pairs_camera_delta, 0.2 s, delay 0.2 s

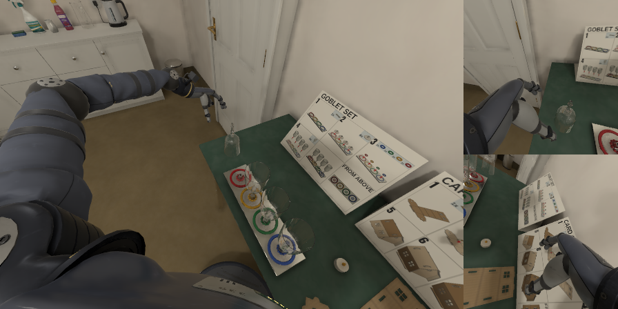R 517 260 324, 0 62 78, 5 -78 62, 92, tips 15 -7 124, 24 101 126, 6 100 126, -10 40 66, -21 39 59. L -66 -181 735, 42 75 51, -54 66 -53, 92, tips 15 7 125, 23 -100 126, 6 -100 126, -10 -40 66, -21 -39 60. Base. Head 20 51. Camera 668, 0 -62 -78

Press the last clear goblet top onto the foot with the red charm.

R: position x=+0 y=+0 z=+0 grip=+1 index index_x=-1 index_y=-1 index_z=+0 middle middle_x=+0 middle_y=+0 middle_z=+0 ring ring_x=+0 ring_y=+0 ring_z=+0 little little_x=+0 little_y=+0 little_z=+0 | L: position x=+8 y=+16 z=+11 rotation rx=+0.0 ry=-0.2 rz=-0.1 grip=-1 thumb thumb_x=+0 thumb_y=+0 thumb_z=+0 index index_x=+0 index_y=+0 index_z=+0 middle middle_x=+0 middle_y=+0 middle_z=+0 little little_x=+0 little_y=+0 little_z=+0 | base forward=+0 left=+0 turn_left=+0.0 | head pan=-0.2 tilt=+0.0
